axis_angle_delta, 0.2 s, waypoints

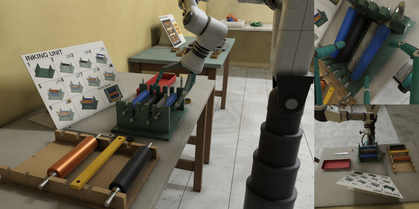R 387 -107 100, 50 -3 -86, -86 6 -50, 124, tips 0 -69 200, 59 34 199, -59 34 200. Camera 179 836 457, 24 -90 -37, -97 -26 0

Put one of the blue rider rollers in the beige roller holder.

position: 0.8 0.0 -1.2; gripper: 12.4; thumb: 0.0 0.0 0.0; index: 0.0 0.0 0.0; middle: 0.0 0.0 0.0
